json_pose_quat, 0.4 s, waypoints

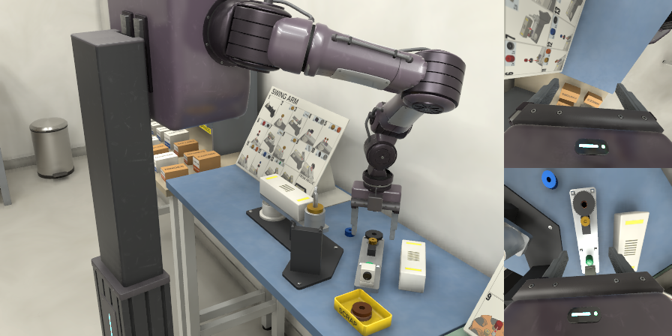R 429 -197 96, 1 0 -100, 63 -78 1, 78. L 418 447 207, -1 0 -100, -97 -24 1, 110. Base. Camera -475 -977 772, 53 75 -40, 82 -58 -1
{"right": {"position": [0.429, -0.197, 0.096], "rotation": [0.002, 0.943, 0.332, 0.002], "gripper": 0.078}, "left": {"position": [0.418, 0.447, 0.207], "rotation": [0.001, 0.786, -0.618, -0.003], "gripper": 0.110}, "base": [0.000, 0.000, 0.000]}

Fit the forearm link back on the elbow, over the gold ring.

{"right": {"position": [0.429, -0.196, 0.014], "rotation": [0.002, 0.942, 0.336, 0.001]}}
